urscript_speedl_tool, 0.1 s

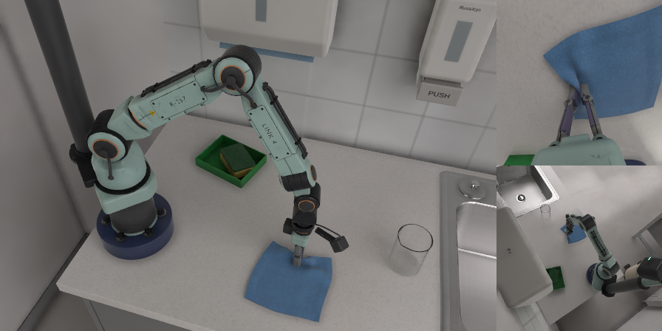R 114 819 556, 0 100 1, -38 1 -92, 6. Camera 839, 0 70 72, 100 -1 0

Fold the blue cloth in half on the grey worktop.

speedl(in_tool([0.000, 0.000, 0.000, 0.00, 0.00, 0.00]), a=5)
rq_move(236)
